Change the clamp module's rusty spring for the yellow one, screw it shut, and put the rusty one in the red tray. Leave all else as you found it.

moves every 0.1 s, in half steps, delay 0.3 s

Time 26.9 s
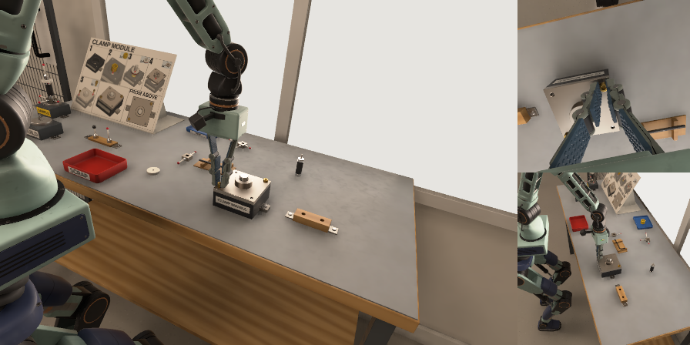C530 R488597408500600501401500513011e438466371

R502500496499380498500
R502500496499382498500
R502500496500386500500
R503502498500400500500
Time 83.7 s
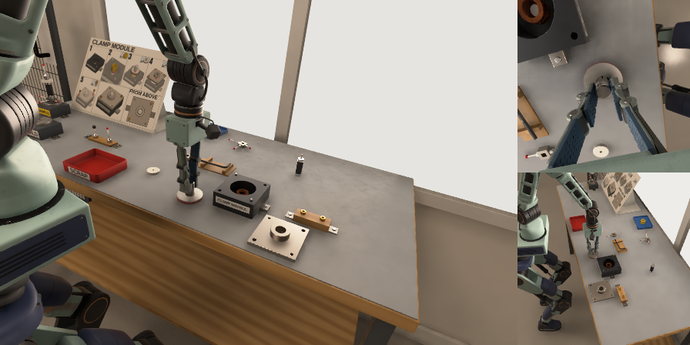C530 R468606414499600500458500409023e439466368

hold
hold
hold
R499482498
R499456498
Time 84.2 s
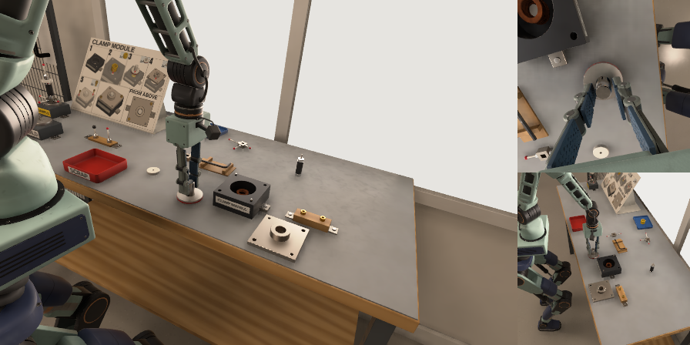C530 R468606414499600500458500409036e440467369

R514444499500500500497
R541452502
R570470503
R585488503500500500500
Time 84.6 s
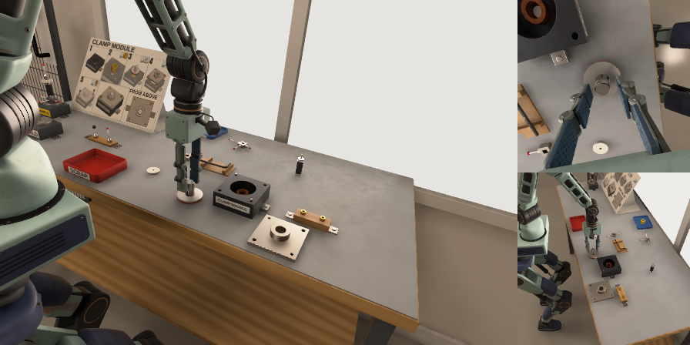C530 R468602414499600500458500409041e436465367

R597498502
R601506501e571532494
R590514500e568534497
R568522501
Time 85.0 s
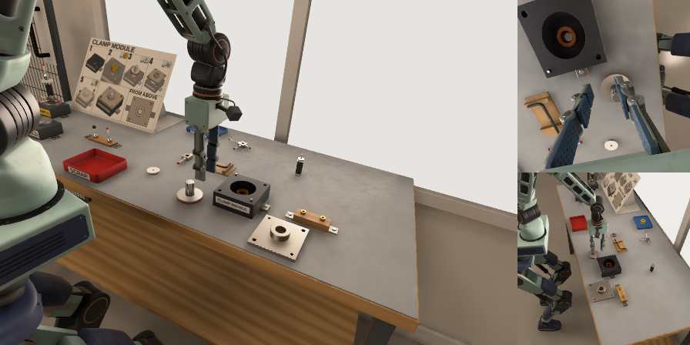C530 R481594414499600500458500409038e439466365

R541520502
R516510501
hold
R500500500
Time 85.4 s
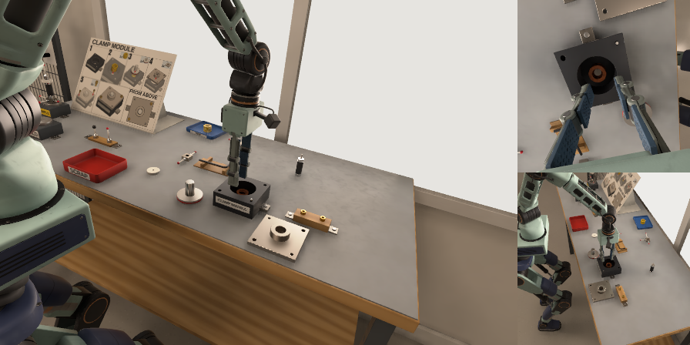C530 R502598415498600500458500409038e455474365

hold
R500508500
R501522502
R502534503
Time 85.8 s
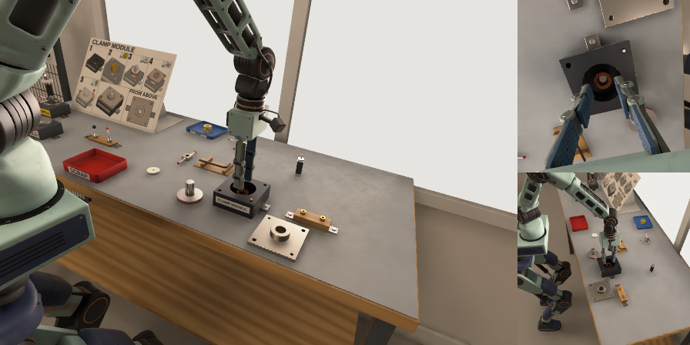C530 R503598415499600500458500409038e455474365

R503534500
R500526500
R500516500
R500510500
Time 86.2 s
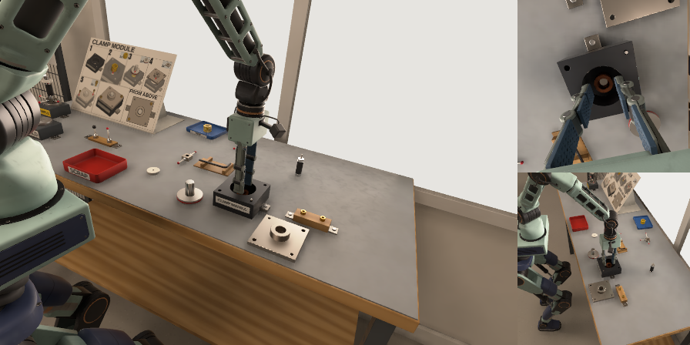C530 R503603415499600500458500409038e457476366

hold
hold
R500502500500500500490
R500502500500500500490
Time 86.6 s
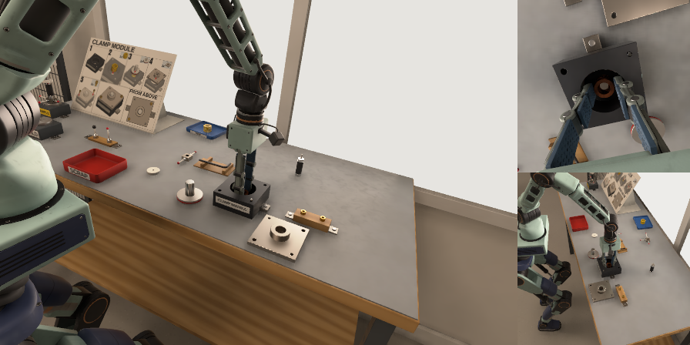C530 R503606415499600500458500409036e459477367

R500502500500500500490
R500500500500500500490
R500500500500500500490
R500500500500500500490
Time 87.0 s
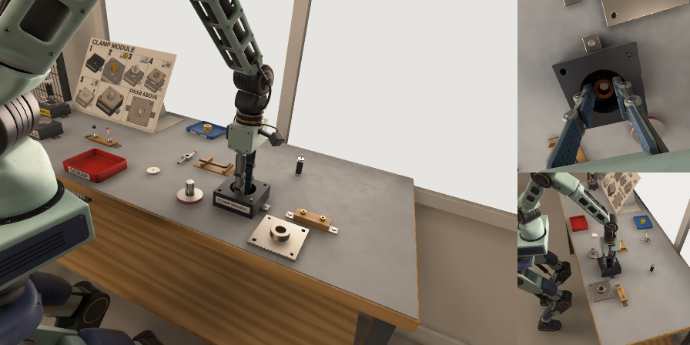C530 R503607415500600500458500409032e459477367

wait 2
R498494501
R498484501
R498468501
R497456502
R497450502
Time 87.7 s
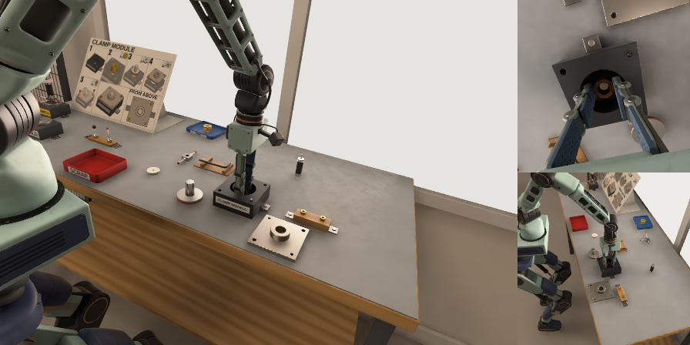C530 R503606415499600500458500409031e459477367

R494450505
R467462520
R436478538
R417484550
